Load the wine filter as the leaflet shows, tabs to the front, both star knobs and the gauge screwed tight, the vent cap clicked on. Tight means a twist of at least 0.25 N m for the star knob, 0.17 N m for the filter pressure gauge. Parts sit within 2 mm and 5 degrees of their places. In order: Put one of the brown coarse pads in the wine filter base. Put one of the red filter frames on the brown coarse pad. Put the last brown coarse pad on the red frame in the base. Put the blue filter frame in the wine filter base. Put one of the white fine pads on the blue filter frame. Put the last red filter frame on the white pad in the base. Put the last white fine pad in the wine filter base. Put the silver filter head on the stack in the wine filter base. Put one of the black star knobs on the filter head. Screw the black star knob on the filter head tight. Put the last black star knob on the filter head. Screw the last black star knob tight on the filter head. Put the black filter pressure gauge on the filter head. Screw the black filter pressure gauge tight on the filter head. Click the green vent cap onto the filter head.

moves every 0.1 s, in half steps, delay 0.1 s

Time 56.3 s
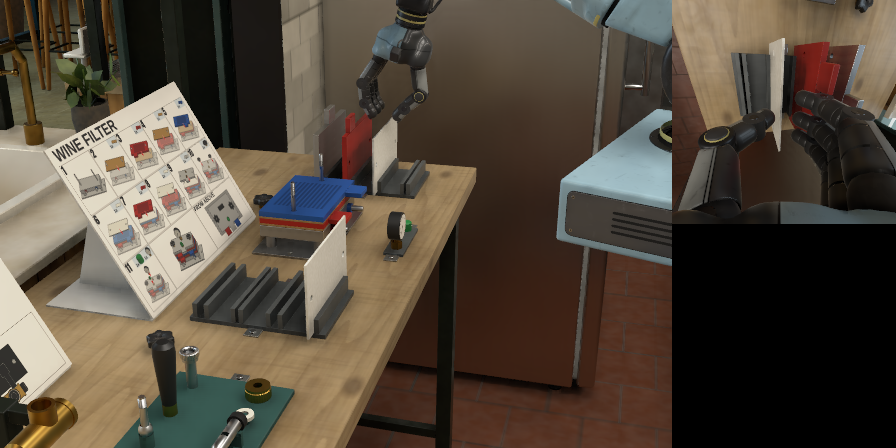C524 R524641698476597508409474531023t500475676i530523678m500522678r470523678e528522590

R500546497
R499538499
R500528500
R500518500
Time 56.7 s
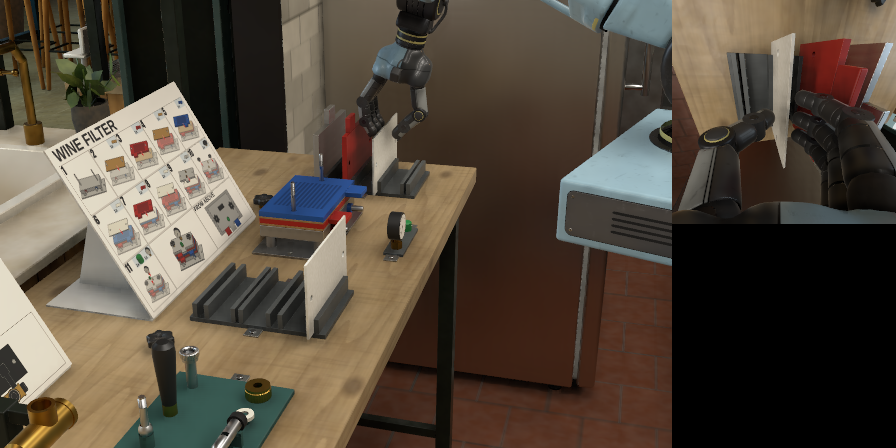C524 R524649698475597509409474531023t500475676i530523678m500522678r470523678e527526593

hold
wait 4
Rt500503500i500498500m500498500r500498500
Rt500505500i500496500m500496500r500495500
Ri500496500
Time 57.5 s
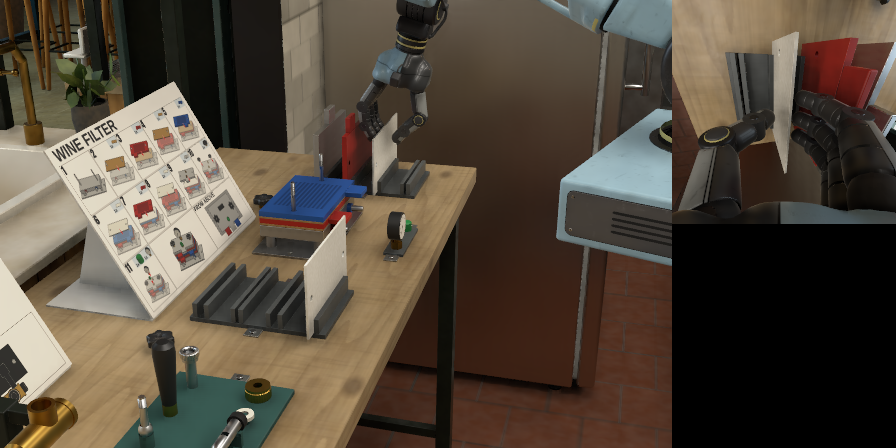C524 R524650698475597509409474531021t500476676i530522678m500521678r470522678e527527593

Rt500505500i500496500m500496500r500495500
Rt500505500i500496500m500496500r500495500
Rt500505500i500496500m500496500r500495500
Rt500505500i500496500m500496500r500495500
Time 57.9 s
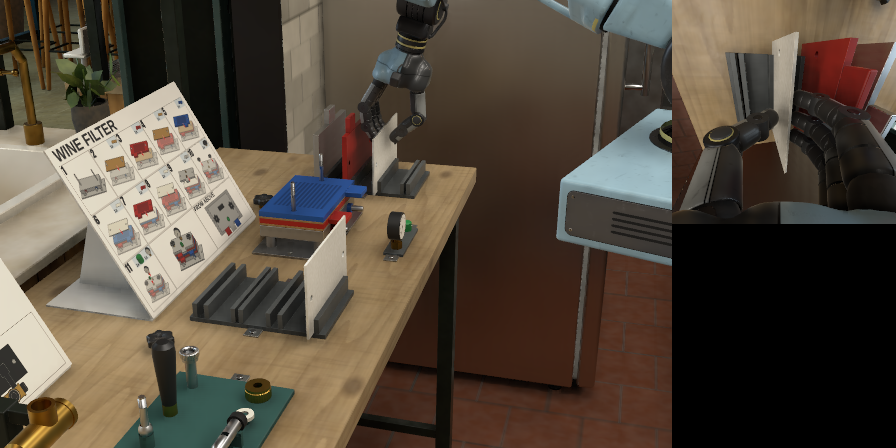C524 R524650698475597509409474531011t500482676i530517678m500516678r470516678e527527593

Rt500505500i500495500m500496500r500495500
Rt500505500m500496500r500495500
Rt500505500i500495500m500496500r500495500
Rt500499500i500495500m500496500r500500499
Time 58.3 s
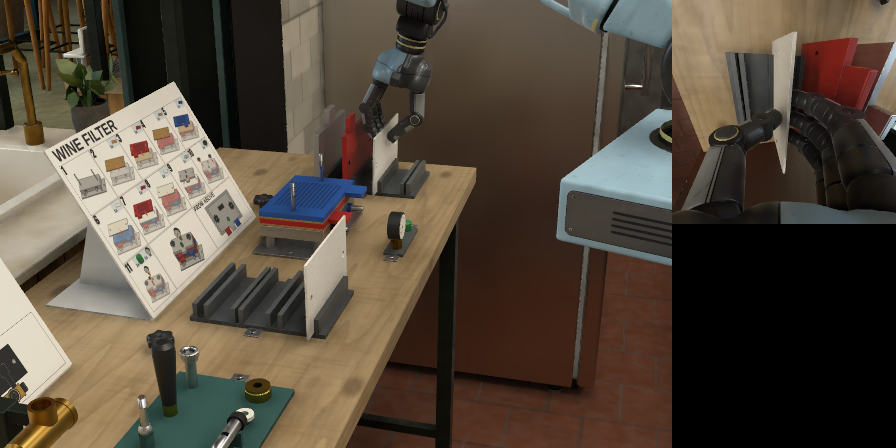C524 R524650698475597509409474531002t500487676i530512678m500512678r470511678e527527593

Ri500495500m500501500r500500499
R500498500t500510496i500497498m500496498r500494498
R500490500500500494500t500522490i500492496m500491496r500488496
R500476500497500489500t500531482i500487493m500485493r500483493
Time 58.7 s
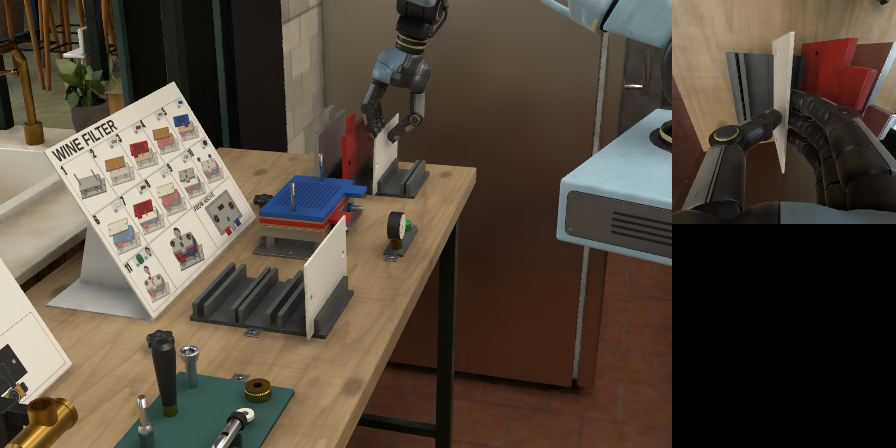C524 R524650698476597509409474531000t500487676i530510678m500510677r470510678e527527592

R497454500493500483500t500530483i500486493m500485493r500483492
R496432502495500482500e486496477
R496410502496500486500t500528484e491484474
R496396496497500492500e500468473
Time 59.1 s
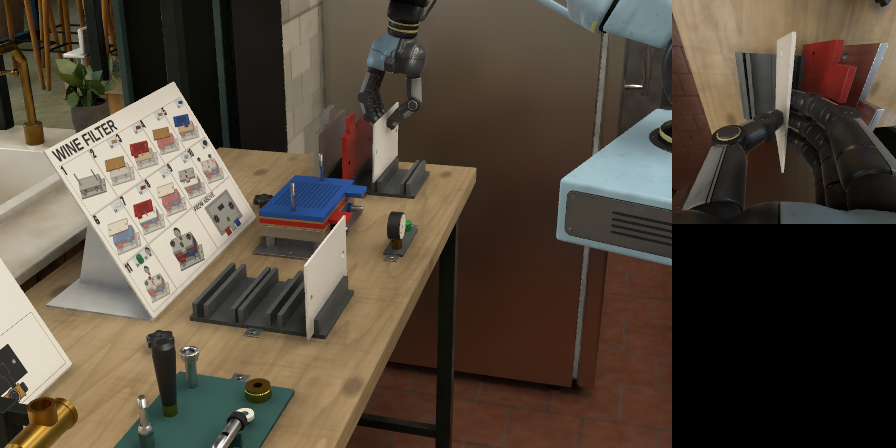C524 R524639698486599506406485532000t500489675i530510677m500510677r470509678e524525588

R495386490e508452470
R493390481499500501500e513442464
R487402467503498508500e516434455
R485426457505500515500
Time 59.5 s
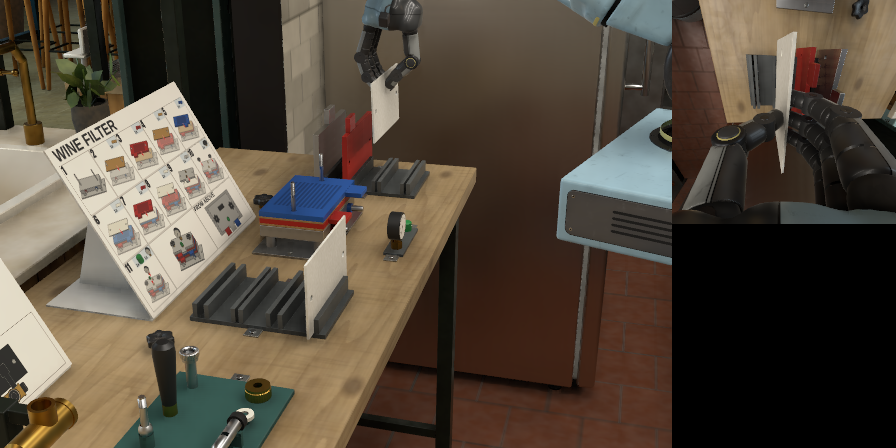C524 R523617695487599505406486532000t500489675i530510677m500510677r470509678e527514580

R480456447507500525500
R480484442509500532500
R479502436512500538500e538428454
R479510436514500539500
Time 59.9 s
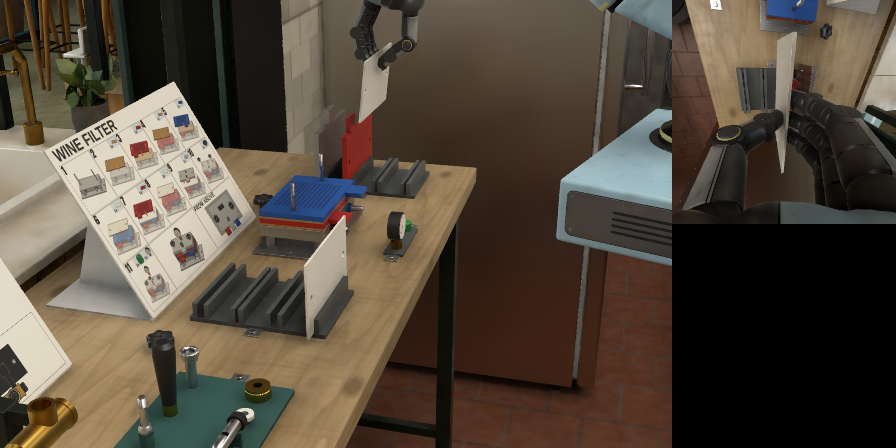C524 R518610685469594511411467530000t500489675i530510677m500510677r470509678e533498570

R476516436514498539500
R478518438514498539500e546450487
R479524436511500539500e537466495
R478528435511500539500e524482503
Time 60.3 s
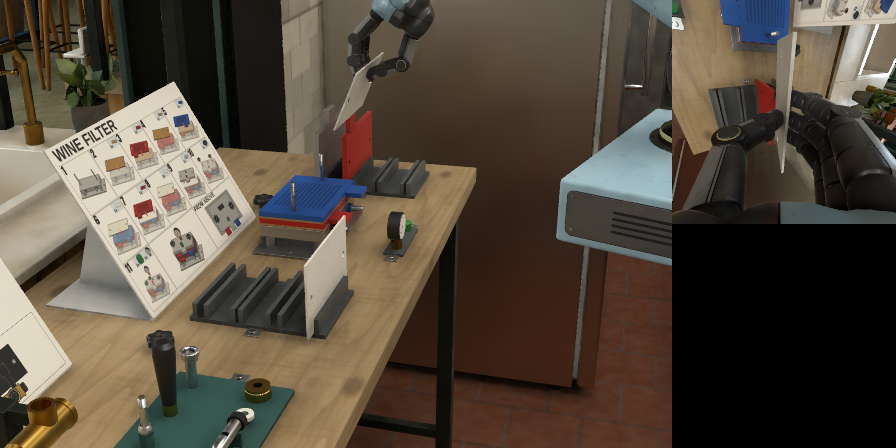C524 R513612672444581520423441525000t500489675i530510677m500510677r470509678e542488566

R475532435512500540500e511498512
R476534436514500539500e494514519
R477538439514498539500
R475540438512498540500
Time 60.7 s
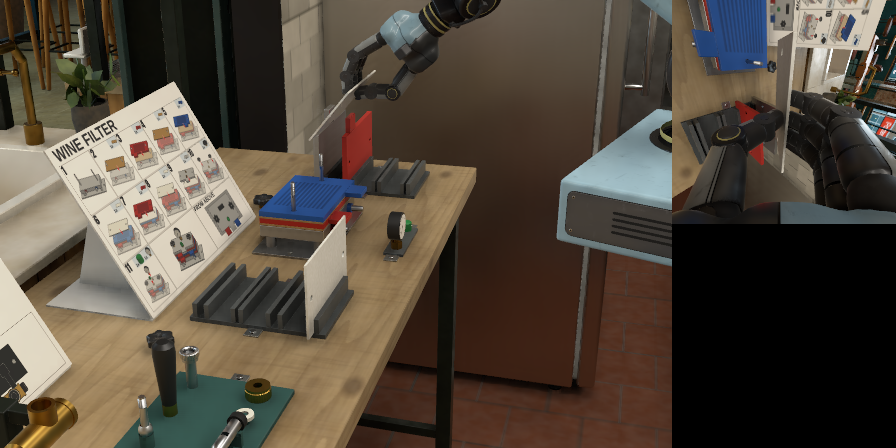C524 R508618659425561526442421519000t500489675i530510677m500510677r470509678e542490569

R475542441514498542500
R475546438514500542500
R475550438514498542500r500482492
R474552439512498543500
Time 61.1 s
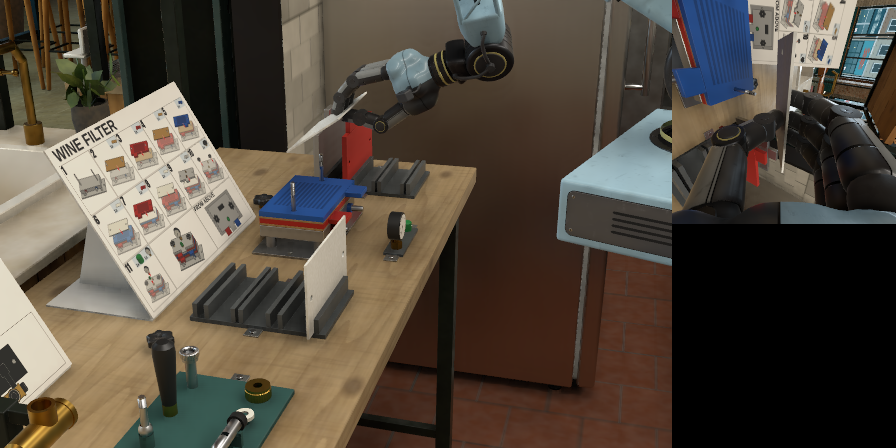C524 R502626647412536531466407511000t500489675i530510677m500510677r470509678e533504578

R474552439512498543500
R475552443512498540500
R479550449510498533500
R484544464507498525500
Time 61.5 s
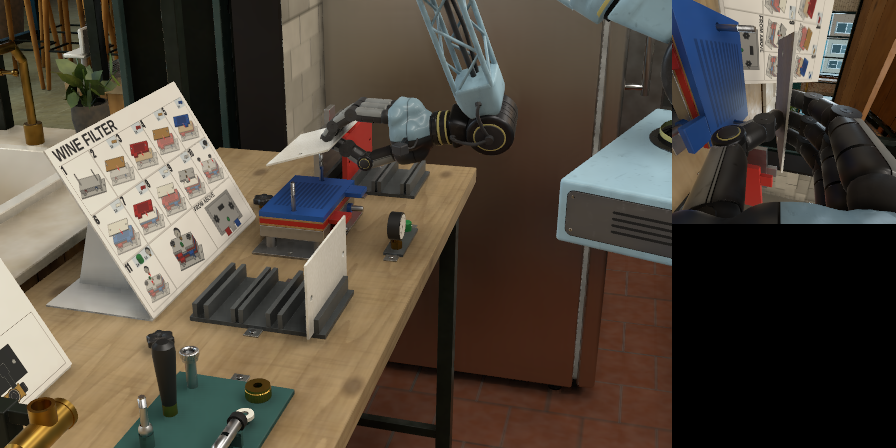C524 R497636635406508532492400502000t500489675i530510677m500510677r470509678e525526589

R492530479505498515500
R497518492
hold
R500502500499500501500
